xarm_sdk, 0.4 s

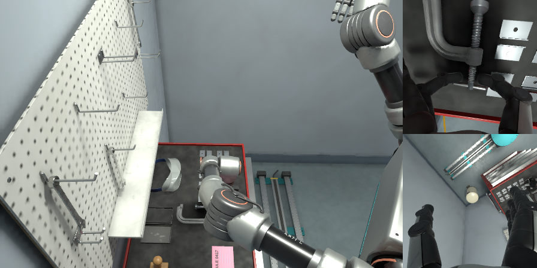R 425 -550 637, 0 0 -100, 0 100 0, 126, tips 0 -75 145, 23 74 147, 0 74 147, -23 74 147. L 575 10 14, 4 13 -99, 52 -85 -9, 22, tips 0 21 129, 23 -103 129, 0 -19 130, -23 -103 129. Base. Camera 288 608 1088, 37 -60 -71, -85 -53 0
right.set_servo_cartesian([424.8, -550.4, 637.1, -179.9, 0.0, -180.0])
right.set_gripper_position(850)
right.move_thumb(0.0, -75.3, 145.1)
right.move_index(23.0, 73.6, 146.7)
right.move_middle(0.0, 73.6, 146.7)
right.move_ring(-23.0, 73.6, 146.7)
left.set_servo_cartesian([575.2, 9.7, 13.8, -174.7, -5.8, 30.8])
left.set_gripper_position(149)
left.move_thumb(0.0, 21.0, 128.7)
left.move_index(23.0, -102.6, 129.1)
left.move_middle(0.0, -18.8, 130.1)
left.move_ring(-23.0, -102.6, 129.1)
base.move(0.0, 0.0, 0.0)

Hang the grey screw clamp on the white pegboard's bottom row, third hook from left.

right.set_servo_cartesian([424.6, -550.4, 637.2, -179.9, 0.0, -180.0])
left.set_servo_cartesian([575.9, 9.5, -5.0, -175.3, -5.8, 30.9])
left.set_gripper_position(54)
left.move_thumb(0.0, 14.2, 126.1)
left.move_index(23.0, -99.6, 131.0)
left.move_middle(0.0, -7.0, 125.4)
left.move_ring(-23.0, -99.6, 131.0)
